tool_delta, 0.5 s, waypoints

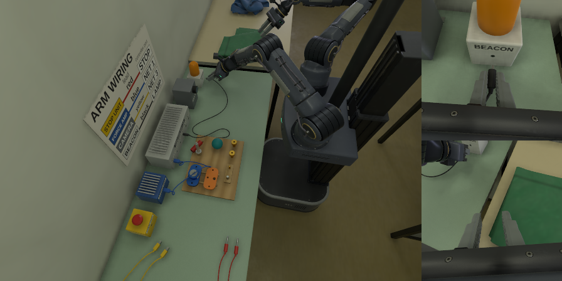R 214 778 1159, -69 71 -15, -21 0 98, 30. L -82 931 999, -71 69 17, 23 0 97, 12. Base. Camera 982, -7 85 52, 100 8 0

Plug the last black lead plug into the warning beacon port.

R500500500 L504500508500501500488
